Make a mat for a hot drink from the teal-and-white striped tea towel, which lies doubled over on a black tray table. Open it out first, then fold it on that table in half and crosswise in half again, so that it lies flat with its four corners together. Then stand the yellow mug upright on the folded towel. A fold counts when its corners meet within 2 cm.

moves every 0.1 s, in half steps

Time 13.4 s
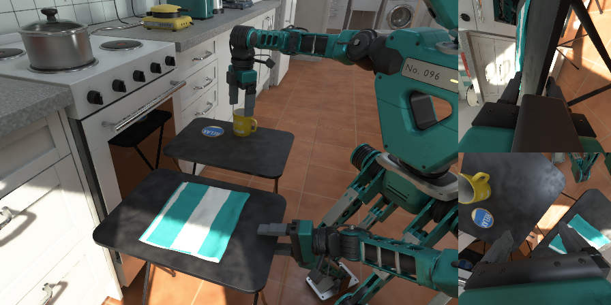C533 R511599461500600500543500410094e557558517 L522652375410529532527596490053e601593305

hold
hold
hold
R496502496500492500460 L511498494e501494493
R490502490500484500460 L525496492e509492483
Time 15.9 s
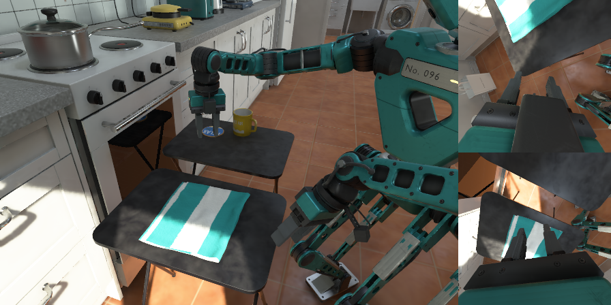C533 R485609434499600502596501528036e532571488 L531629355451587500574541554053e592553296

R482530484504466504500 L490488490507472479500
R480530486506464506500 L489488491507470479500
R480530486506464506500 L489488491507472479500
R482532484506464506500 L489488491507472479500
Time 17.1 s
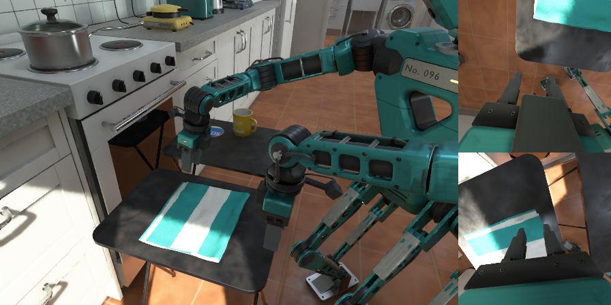C533 R472630424483598507544501590036e529576476 L524621349498600499535501594053e583550306

R484522487503474506500 L496496499501492496500
R489516491501482504500
R496508496501490501500
hold
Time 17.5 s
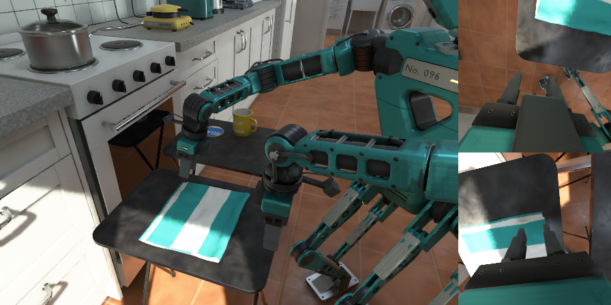C533 R470633422480598507533500594036e529577474 L524621349499600500533500594053e582550307

hold
R499510499
R497522500
R496534499
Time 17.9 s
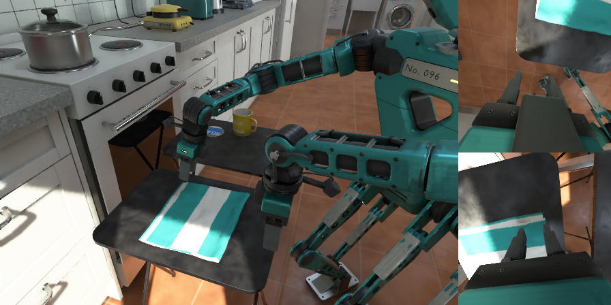C533 R470636422480598507533500594036e529578474 L524621349499600500533501594053e582550307

R496540496
R496542496
R494538497
R497530497
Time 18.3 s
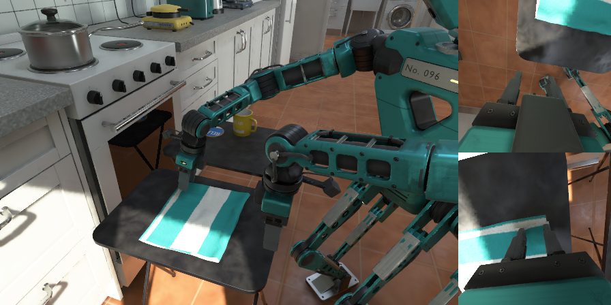C533 R469645421481598507533500594036e530581471 L524621349499600500533501594053e582550307

R501522499
R500514500
R500508500
R500504500
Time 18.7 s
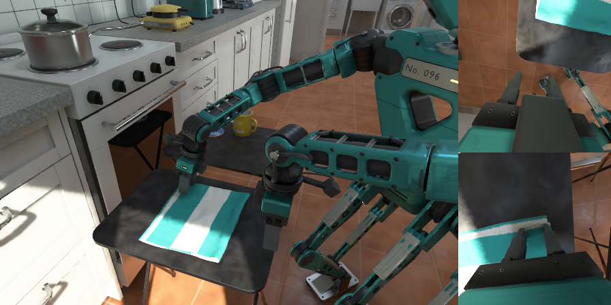C533 R469647421480598507533500594036e530582470 L524621349499600500533501594053e582550307

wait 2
R500502500500500500490
R500502500500500500490
R500502500500500500490
hold
R500502500500500500490
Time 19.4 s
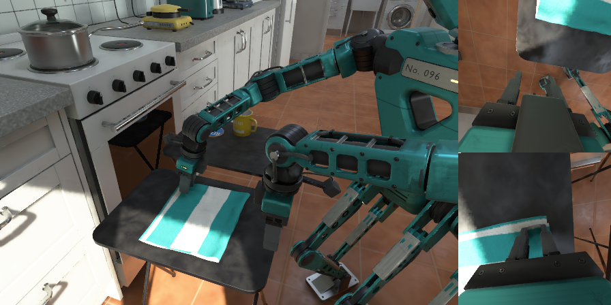C533 R469647421480598507533500594026e530582470 L524621349499600500533501594053e582550307

R500502500500500500490
R500502500500500500490
R500502500500500500490
R500502500500500500492
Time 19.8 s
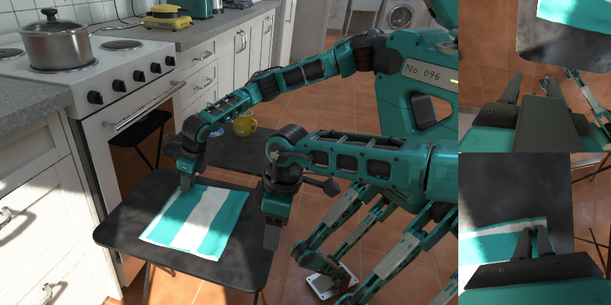C533 R468647421480598507533500594016e530582470 L524621349499600500533501594053e582550307

R500502500500500500492
R500502500500500500492
R500502500500500500495
hold
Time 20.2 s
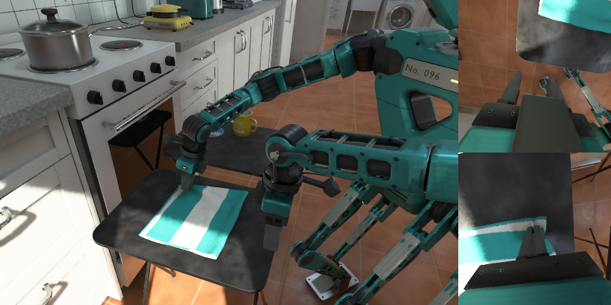C533 R468647421480598507533500594003e530582470 L524621349499600500533501594053e582550307

R500504500
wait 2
R503496500501500501500
R506488500501500504500
R507476499503500508500
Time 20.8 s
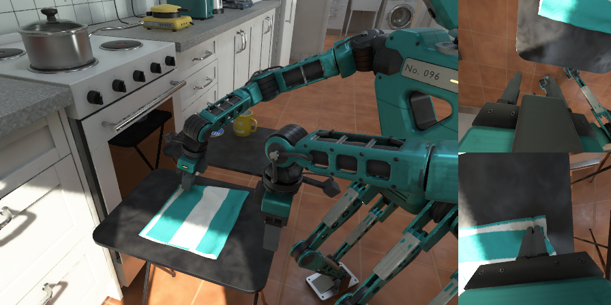C533 R469646421479597507533500594003e530582471 L524621349499600500533501594053e582550307

R506466497503500511500
R507462496503500511500
R507464499504500510500
R506472497503500508500
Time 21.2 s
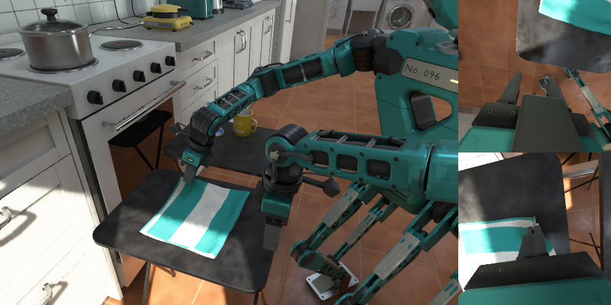C533 R471638420470595510533500594003e530580474 L524621349499600500533501594053e582550307

R504480499503500506500
R503490500
hold
hold
